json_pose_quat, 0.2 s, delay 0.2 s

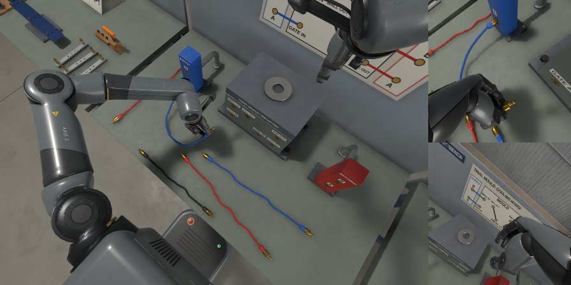R 591 5 553, 0 0 -100, 100 0 0, 30, tips 17 24 124, 26 70 125, 6 70 125, -13 40 67. L 494 240 77, 7 -60 -80, -5 -80 60, 12, tips 16 -33 123, 25 -61 125, 6 -61 124, -13 -42 56. Base. Camera 250 6 871, 27 21 -94, 62 -78 0
{"right": {"position": [0.591, 0.005, 0.553], "rotation": [0.000, -0.707, -0.707, 0.000], "gripper": 0.030, "thumb": [0.017, 0.024, 0.124], "index": [0.026, 0.070, 0.125], "middle": [0.006, 0.070, 0.125], "ring": [-0.013, 0.040, 0.067]}, "left": {"position": [0.494, 0.240, 0.077], "rotation": [0.314, 0.948, -0.011, 0.042], "gripper": 0.012, "thumb": [0.016, -0.033, 0.123], "index": [0.025, -0.061, 0.125], "middle": [0.006, -0.061, 0.124], "ring": [-0.013, -0.042, 0.056]}, "base": [0.000, 0.000, 0.000]}

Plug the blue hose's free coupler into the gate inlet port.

{"right": {"thumb": [0.017, 0.023, 0.124], "index": [0.025, 0.070, 0.125], "ring": [-0.013, 0.040, 0.066]}, "left": {"position": [0.521, 0.217, 0.061], "rotation": [0.383, 0.922, 0.009, 0.049], "gripper": 0.000, "thumb": [0.022, -0.068, 0.106], "index": [0.023, -0.041, 0.117], "middle": [0.006, -0.045, 0.116]}}
